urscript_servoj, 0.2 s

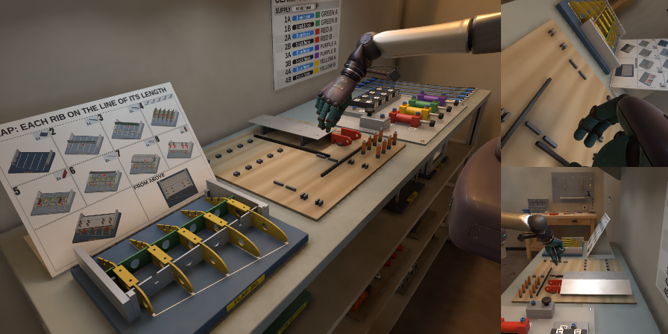R joints 75 84 81 78 -42 69 -102, 545 -206 104, 28 2 -96, 2 100 2, 24, tips 15 27 125, 24 67 125, 6 67 125, -10 40 66, -21 39 60. Torso joints 759. Base. Camera 76 590 444, 63 -62 -46, -72 -69 -7
servoj([1.3035, 1.4620, 1.4098, 1.3610, -0.7271, 1.2075, -1.7873])
rq_move(190)
set_thumb([0.015, 0.027, 0.125])
set_index([0.024, 0.067, 0.125])
set_middle([0.006, 0.067, 0.125])
set_ring([-0.010, 0.040, 0.066])
set_little([-0.021, 0.039, 0.060])
set_torso([0.759])
set_base([0.000, 0.000, 0.0000])

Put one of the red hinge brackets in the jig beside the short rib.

servoj([1.2873, 1.4926, 1.3958, 1.1939, -0.7185, 1.3050, -1.9014])
set_thumb([0.015, 0.028, 0.125])
set_base([0.000, 0.000, 0.0004])
